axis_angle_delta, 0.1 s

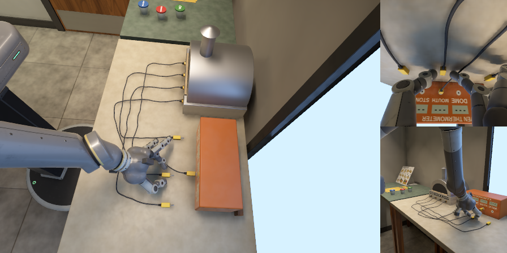R 638 -122 27, 58 10 -81, -16 99 1, 29, tips 0 -27 176, 30 125 157, 0 25 178, -30 122 159. Camera 699 -285 738, 1 46 -89, 99 15 9

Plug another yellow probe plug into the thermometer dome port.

position: -0.1 0.0 -0.3; gripper: 2.9; thumb: 0.0 -0.1 0.0; index: 0.0 0.0 0.0; middle: 0.0 0.0 0.0; ring: 0.0 0.2 -0.2
